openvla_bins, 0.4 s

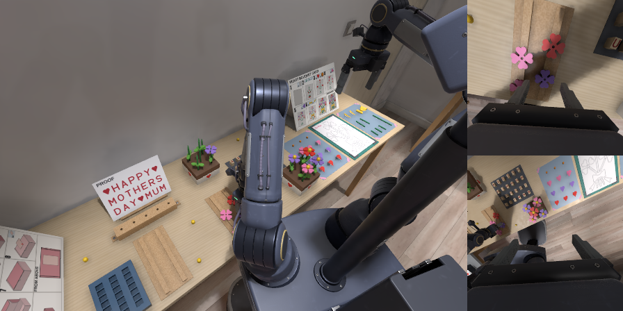R 401 -226 794, -4 69 72, 95 -19 24, 110. L 44 203 978, -5 69 73, 71 -49 51, 63. Base. Camera 924, 4 -69 -73

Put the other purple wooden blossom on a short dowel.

128 128 128 128 128 128 255 129 138 133 128 127 127 147 128 128 128
